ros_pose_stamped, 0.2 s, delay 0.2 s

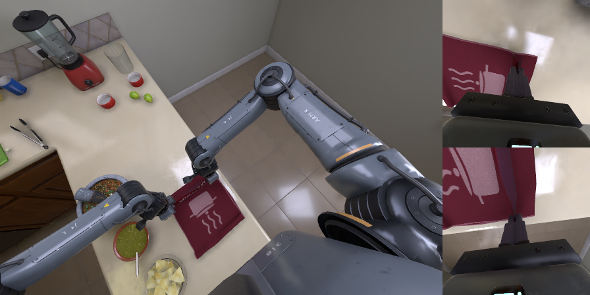R 358 -74 85, 0 0 -100, 100 4 0, 3. L 349 142 85, 0 0 -100, 100 3 0, 3. Base. Camera 205 -33 839, 29 -21 -93, -59 -81 0
right_pose: {position: {x: 0.3581, y: -0.0740, z: 0.0846}, orientation: {x: -0.694, y: -0.720, z: -0.002, w: 0.001}}
right_gripper: {position: 0.0029}
left_pose: {position: {x: 0.3487, y: 0.1417, z: 0.0848}, orientation: {x: -0.695, y: -0.719, z: 0.001, w: 0.000}}
left_gripper: {position: 0.0029}
base: {forward: 0.0000, left: 0.0000, turn_left: 0.000}

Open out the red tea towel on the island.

right_pose: {position: {x: 0.2909, y: -0.0786, z: 0.1355}, orientation: {x: -0.709, y: -0.705, z: 0.000, w: 0.000}}
right_gripper: {position: 0.0058}
left_pose: {position: {x: 0.2913, y: 0.1365, z: 0.1359}, orientation: {x: -0.709, y: -0.705, z: 0.001, w: 0.000}}
left_gripper: {position: 0.0053}
